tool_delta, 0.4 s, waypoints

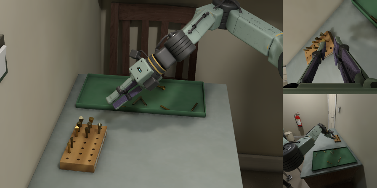R -53 685 1197, -74 67 -11, 45 60 66, 18. Base. Camera 790, 2 49 87, 100 -4 0

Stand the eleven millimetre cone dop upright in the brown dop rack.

R518520497488492549500 B500500500
